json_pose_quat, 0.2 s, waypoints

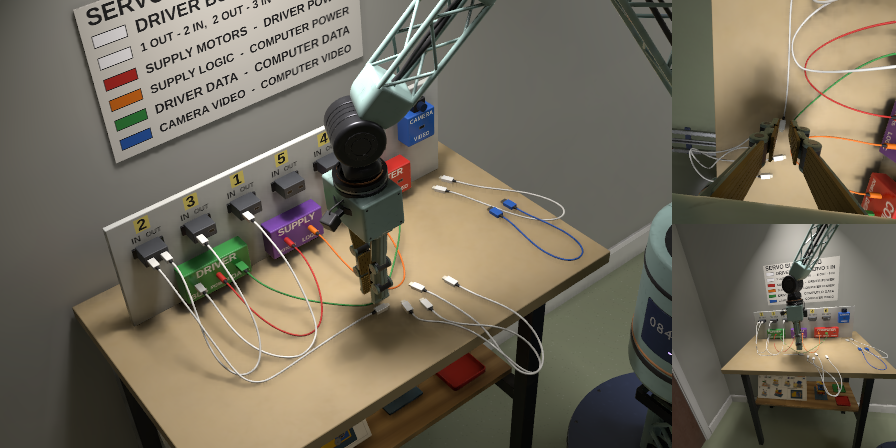R 625 -292 68, -5 0 -100, -3 -100 0, 21. Base. Camera 1314 684 1198, -41 -65 -64, -81 59 -8
{"arm": {"position": [0.625, -0.292, 0.068], "rotation": [0.001, 1.000, -0.016, -0.025], "gripper": 0.021}, "base": [0.000, 0.000, 0.000]}

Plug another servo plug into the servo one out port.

{"arm": {"position": [0.626, -0.292, 0.040], "rotation": [0.000, 0.999, -0.034, -0.015]}}
